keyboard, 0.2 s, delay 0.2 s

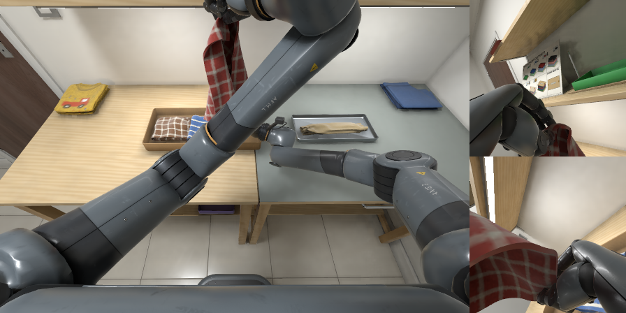R -42 485 494, -95 -11 -28, -29 0 96, 0, tips 16 37 125, 24 52 125, 6 52 125, -13 40 65. L -16 155 448, -22 79 57, 65 55 -52, 0, tips 15 -43 121, 25 -59 125, 6 -59 125, -14 -42 57. Base. Head 0 54. Camera 652, 0 81 58, 100 0 0

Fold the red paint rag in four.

R> d14 r9 s9 e2 l2 ring 0 0 -1 L> a10 f3 w1 e4
